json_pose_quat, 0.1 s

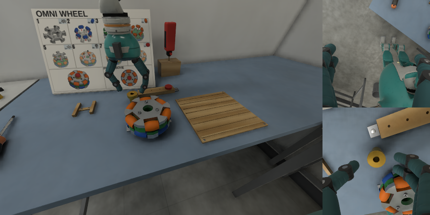R 457 -212 70, 0 0 -100, -71 -70 0, 58, tips 0 -38 146, 12 37 147, -12 36 147. L 362 239 451, 0 0 -100, 0 -100 0, 126, tips 0 75 145, 12 -74 147, -12 -74 147. Base. Head -46 41. Camera 168 -60 248, 53 -54 -65, -71 -70 0
{"right": {"position": [0.457, -0.212, 0.070], "rotation": [0.000, -0.923, 0.384, -0.002], "gripper": 0.058, "thumb": [0.000, -0.038, 0.146], "index": [0.012, 0.037, 0.147], "middle": [-0.012, 0.036, 0.147]}, "left": {"position": [0.362, 0.239, 0.451], "rotation": [0.000, 1.000, 0.001, 0.000], "gripper": 0.126, "thumb": [0.000, 0.075, 0.145], "index": [0.012, -0.074, 0.147], "middle": [-0.012, -0.074, 0.147]}, "base": [0.000, 0.000, 0.000], "head": [-0.795, 0.710]}

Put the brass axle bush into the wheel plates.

{"right": {"position": [0.457, -0.212, 0.053], "rotation": [0.001, -0.923, 0.385, -0.002], "gripper": 0.049, "thumb": [0.000, -0.033, 0.146], "index": [0.012, 0.032, 0.147], "middle": [-0.012, 0.031, 0.147]}, "head": [-0.794, 0.708]}
